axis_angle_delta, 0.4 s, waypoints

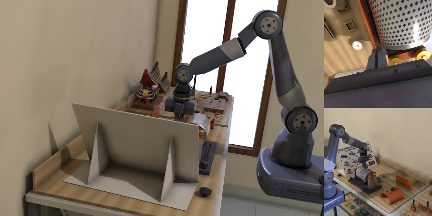R 499 34 143, 0 0 -100, -100 4 0, 4. Base. Camera 350 1411 634, 15 -95 -28, -98 -18 9

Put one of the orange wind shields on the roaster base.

position: -0.1 0.1 -1.0; rotation: -0.94 0.09 -0.32 0.2; gripper: 0.0
base: 0.0 0.0 0.0
